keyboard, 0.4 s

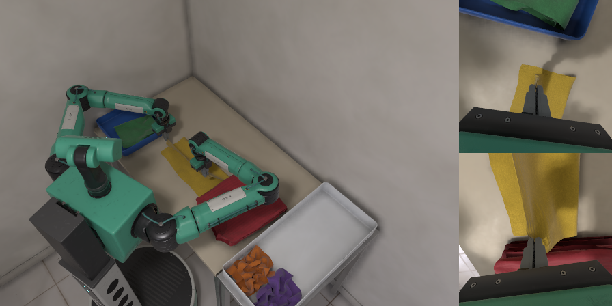R -114 1442 1002, 8 99 -9, 73 0 68, 2. L -317 1442 1221, 0 100 0, 73 0 68, 2. Base. Camera 1543, 0 79 61, 100 0 0

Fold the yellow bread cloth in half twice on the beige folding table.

R> a21 f38 s22 z3 L> a21 f39 s23 x2
